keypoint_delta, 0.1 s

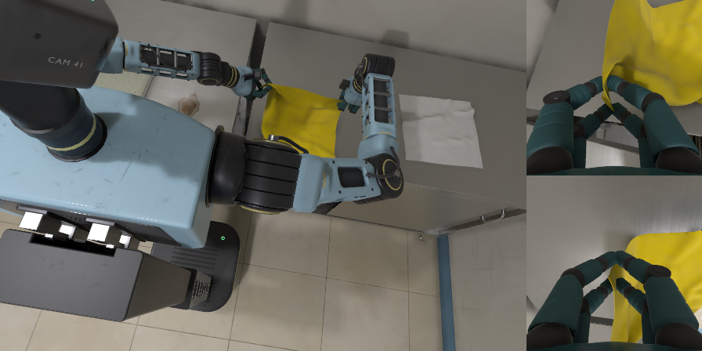R 339 787 548, 3 98 21, -24 21 -95, 0, tips 18 -3 132, 19 7 134, -19 7 132, -19 -4 133. L 76 799 593, 72 64 25, -2 38 -93, 0, tips 20 -2 130, 19 -14 130, -19 -7 131, -19 3 131. Camera 1822, 9 93 35, 100 -9 0

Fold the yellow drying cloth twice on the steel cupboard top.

R500493498498501498498500498t500523486i500465476m500469479r500533477 L499493499498504495499500503t499483488i500529483m500530480r500471479
